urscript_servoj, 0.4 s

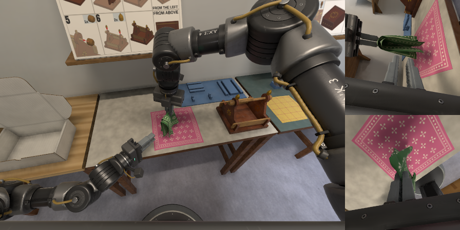R joints 108 -5 -112 84 -69 20 16, 520 13 147, 0 0 -100, -29 -96 0, 3. L joints 25 46 -88 133 42 -24 -69, 423 86 98, 76 -65 -11, -8 7 -99, 16. Torso joints 707. Base. Head 0 50. Camera 128 -1 598, 64 0 -77, 0 -100 0
servoj([1.8830, -0.0827, -1.9505, 1.4595, -1.2003, 0.3540, 0.2745]) # right
rq_move(249) # right
servoj([0.4382, 0.7947, -1.5308, 2.3229, 0.7283, -0.4166, -1.2070]) # left
rq_move(219) # left
set_torso([0.707])
set_base([0.000, 0.000, 0.0000])
set_head([0.0013, 0.8725])

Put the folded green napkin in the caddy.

servoj([1.8818, -0.0877, -1.9504, 1.4564, -1.2009, 0.3540, 0.2765]) # right
rq_move(245) # right
servoj([0.4364, 0.7984, -1.5308, 2.3244, 0.7283, -0.4139, -1.2068]) # left
set_base([0.000, 0.000, -0.0333])
